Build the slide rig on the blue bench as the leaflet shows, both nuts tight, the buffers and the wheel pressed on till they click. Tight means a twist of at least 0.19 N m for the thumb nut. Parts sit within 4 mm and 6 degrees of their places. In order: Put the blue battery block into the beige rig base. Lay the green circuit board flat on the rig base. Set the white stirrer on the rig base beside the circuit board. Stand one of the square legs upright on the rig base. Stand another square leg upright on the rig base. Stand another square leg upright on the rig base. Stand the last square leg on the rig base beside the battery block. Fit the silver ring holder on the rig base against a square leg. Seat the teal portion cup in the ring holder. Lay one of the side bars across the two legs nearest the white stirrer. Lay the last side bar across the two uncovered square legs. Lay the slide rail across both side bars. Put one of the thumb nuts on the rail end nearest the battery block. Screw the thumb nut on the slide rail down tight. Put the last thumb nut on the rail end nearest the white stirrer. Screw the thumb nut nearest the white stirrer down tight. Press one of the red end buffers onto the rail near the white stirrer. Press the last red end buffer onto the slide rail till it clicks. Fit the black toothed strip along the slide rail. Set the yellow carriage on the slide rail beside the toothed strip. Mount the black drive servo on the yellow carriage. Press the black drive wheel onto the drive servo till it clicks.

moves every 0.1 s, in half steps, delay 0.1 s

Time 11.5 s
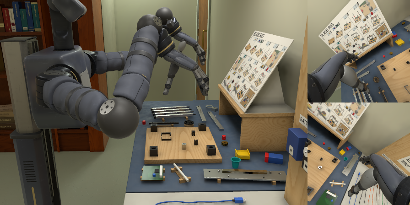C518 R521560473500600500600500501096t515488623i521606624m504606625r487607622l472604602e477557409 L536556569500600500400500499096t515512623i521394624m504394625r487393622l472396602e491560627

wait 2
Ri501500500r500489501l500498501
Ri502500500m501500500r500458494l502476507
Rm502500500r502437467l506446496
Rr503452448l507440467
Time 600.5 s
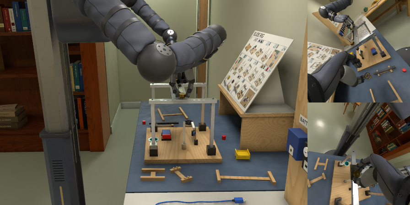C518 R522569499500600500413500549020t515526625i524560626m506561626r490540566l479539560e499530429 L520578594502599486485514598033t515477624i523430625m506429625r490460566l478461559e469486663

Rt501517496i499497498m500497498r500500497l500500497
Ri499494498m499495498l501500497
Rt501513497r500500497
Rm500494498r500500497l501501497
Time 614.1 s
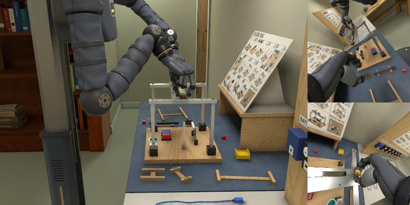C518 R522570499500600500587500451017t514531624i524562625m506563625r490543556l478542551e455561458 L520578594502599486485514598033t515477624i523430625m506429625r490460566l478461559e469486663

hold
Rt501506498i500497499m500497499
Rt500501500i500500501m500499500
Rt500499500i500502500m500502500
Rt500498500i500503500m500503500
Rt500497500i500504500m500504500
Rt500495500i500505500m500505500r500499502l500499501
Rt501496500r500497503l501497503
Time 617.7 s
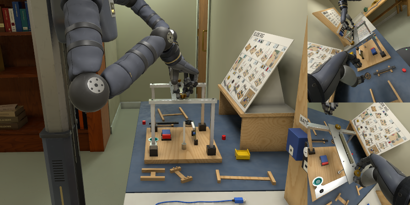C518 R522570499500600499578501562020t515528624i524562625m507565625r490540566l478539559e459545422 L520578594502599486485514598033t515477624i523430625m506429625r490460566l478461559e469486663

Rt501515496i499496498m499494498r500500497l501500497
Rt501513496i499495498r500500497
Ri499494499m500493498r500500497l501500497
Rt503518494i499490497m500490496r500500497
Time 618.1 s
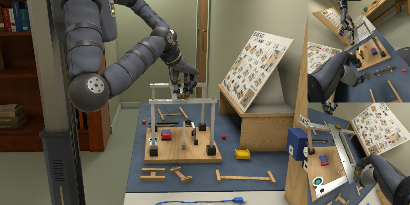C518 R522570499500600499578501562017t515531624i524563625m506564625r490540562l479539556e459545422 L520578594502599486485514598033t515477624i523430625m506429625r490460566l478461559e469486663

Rt503523492i498488496m500487495r500500497l500500498
Rt503524491i498488496r500500497l500500498
Rt503525490i498488496m499487495l500500498
Rt503526490r500501498l500501498
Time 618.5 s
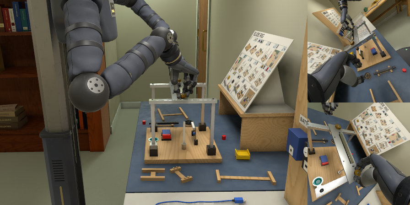C518 R522570499500600499578501562016t515532624i524562625m506563625r490540559l479539553e459545422 L520578594502599486485514598033t515477624i523430625m506429625r490460566l478461559e469486663

Ri497487495m500487494r500501498
Rt503527489m500486494l500501499
R500500500500504500500t504528489r500501499l500501499
R500498500500512500500t504528488i498486495
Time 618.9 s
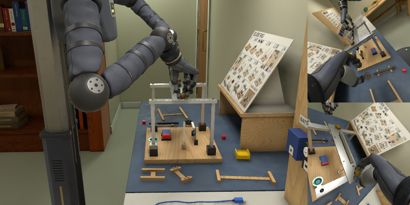C518 R522570499500600499579500562015t515532624i523562625m506563625r490541557l479541552e459546422 L520578594502599486485514598033t515477624i523430625m506429625r490460566l478461559e469486663

R500498500500520500500t504529488m500485493r499501499l500501499
R500500500500526500500t504529487r499501499
R500500500500526500500t504530487i497485495r500501499
R500500500500520500500m499484493r500501499
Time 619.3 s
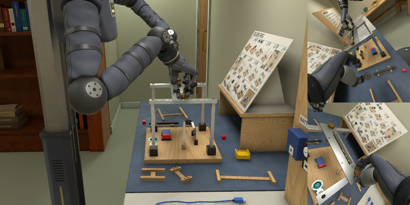C518 R522570499500600500588500547015t515532624i524562625m506563625r490542556l478542551e456549427 L520578594502599486485514598033t515477624i523430625m506429625r490460566l478461559e469486663

R500500500500512500500
Ri497485494
hold
hold
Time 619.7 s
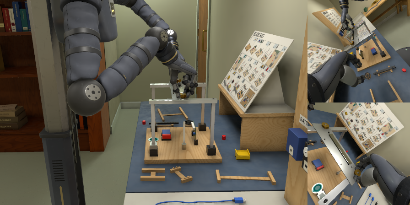C518 R522570499500600500591500542015t515532624i523562625m505563625r490543556l478542551e455550428 L520578594502599486485514598033t515477624i523430625m506429625r490460566l478461559e469486663

R500500500500508500500
R500500500500516500500
R499500501500524500500
R499500501500528500500
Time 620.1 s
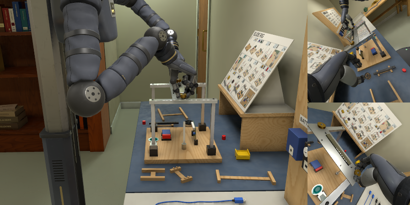C518 R522570499500600500595500532015t516532624i523562625m505562625r490543556l478542551e454552432 L520578594502599486485514598033t515477624i523430625m506429625r490460566l478461559e469486663

R500500500500522500500t502531486
R501500499499514499500
R501500499499508501500
hold
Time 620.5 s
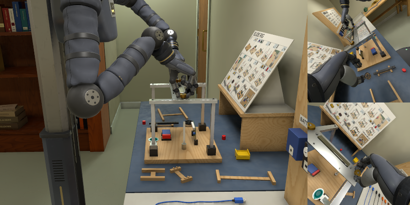C518 R522570499500600500598500520015t514532624i523562625m505563625r490543556l478542551e453555436 L520578594502599486485514598033t515477624i523430625m506429625r490460566l478461559e469486663

R500500500500500500500
hold
R499500499
R499500499500502500500
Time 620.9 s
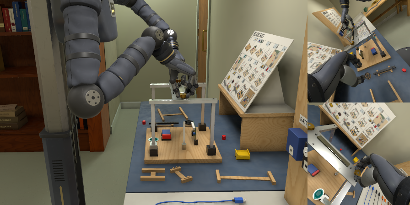C518 R522570499500600500598500520015t514532624i523561625m505563625r490543556l478542551e453555436 L520578594502599486485514598033t515477624i523430625m506429625r490460566l478461559e469486663

R500500500500508500500
R500500500500516500500
R499500501500524500500
R499500501500526500500e498512531
